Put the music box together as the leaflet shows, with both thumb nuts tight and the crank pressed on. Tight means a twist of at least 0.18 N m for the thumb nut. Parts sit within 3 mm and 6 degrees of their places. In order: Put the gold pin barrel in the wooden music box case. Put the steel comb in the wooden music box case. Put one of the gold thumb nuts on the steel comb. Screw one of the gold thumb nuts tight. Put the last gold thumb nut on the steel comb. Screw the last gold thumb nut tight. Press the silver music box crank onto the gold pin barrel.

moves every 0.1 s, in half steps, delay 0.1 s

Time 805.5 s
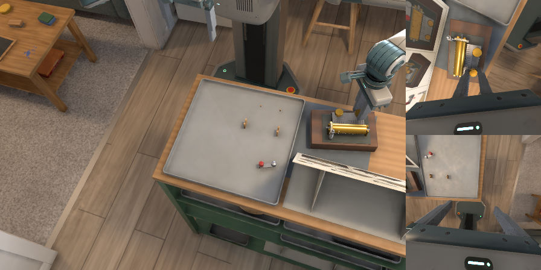C561 R465696441500600500410500543128e396668469 L589757396500600500482500598023e653701451

L500498502500530500500
L500496502500540500500
L500496502500546500500
L500498502500546500500
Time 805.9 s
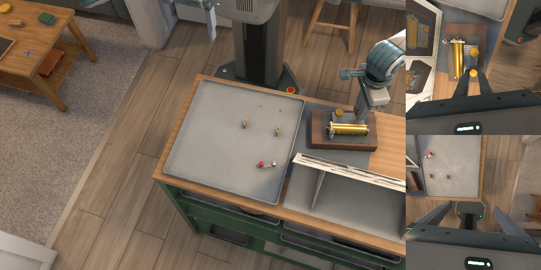C561 R465696441500600500410500543128e396668469 L589757396500600500497500600023e653701451

L500498502500540500500
L500498504500532500500
L500498504500522500500
hold
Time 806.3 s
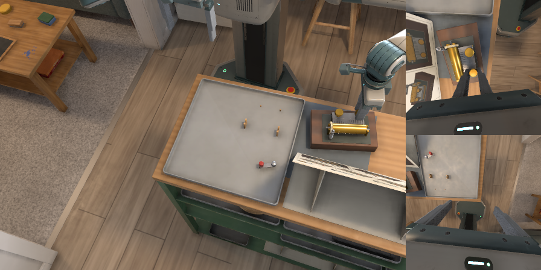C561 R465696441500600500410500543128e396668469 L589757396500600500516500599023e653701451

hold
hold
hold
L500498502500508500500
L498498502500516500500
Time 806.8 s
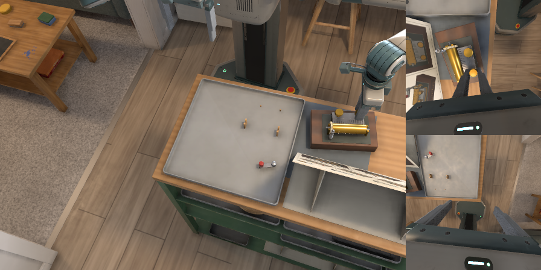C561 R465696441500600500410500543128e396668469 L589757396500600500521500598023e653701452

L500496502500530500500
L500496504500540500500
L500496504500546500500
L500496504500546500500
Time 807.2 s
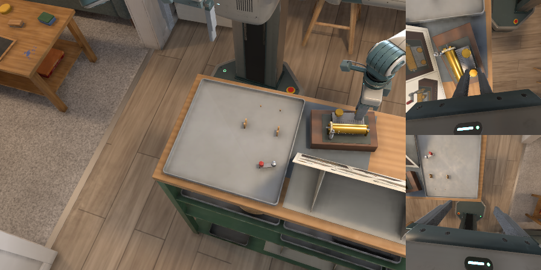C561 R465696441500600500410500543128e396668469 L589757396500600500533500594023e653701451

L500496504500542500500
L500496504500534500500
hold
hold
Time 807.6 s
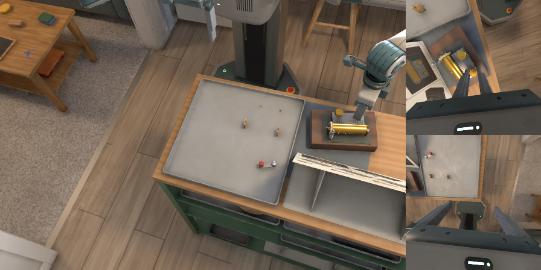C561 R465696440500600500410500543128e396668469 L589757396499600500552500586023e653701451

hold
hold
hold
L498496504498510500500
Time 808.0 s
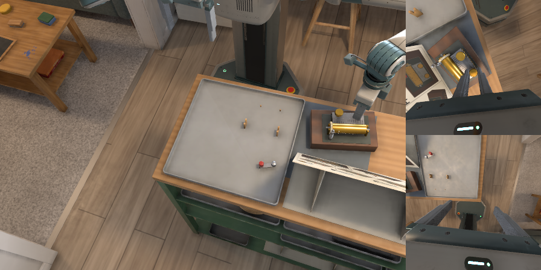C561 R465696441500600500410500543128e396668469 L589757396499600500557500582023e653701451

L498496502498518500500
L498496502500530500500
L500496502500540500500
L500496504500546500500
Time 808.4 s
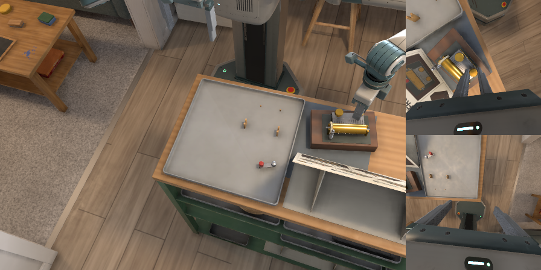C561 R466696441500600500410500543128e396668469 L589757396500600500565500576023e653701451

L500496504500548500500
L500496504500542500500
L500496504500534500500
hold
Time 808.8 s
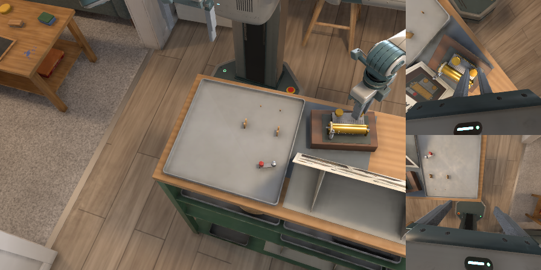C561 R465696441500600500410500543128e396668469 L589757396500600500580500560023e653701451

L500496504500512500500
hold
hold
hold
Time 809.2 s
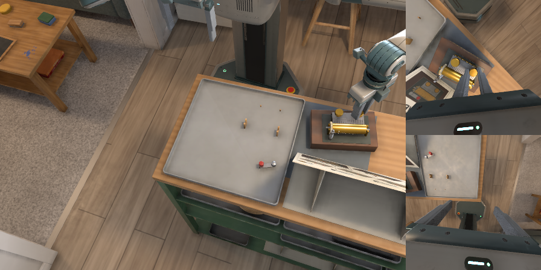C561 R465696441500600500410500543128e396668469 L589757396499600500585500553023e653701451

L500496504500508500500
L500496504500518500500
L500496504500530500500
L500496504500540500500
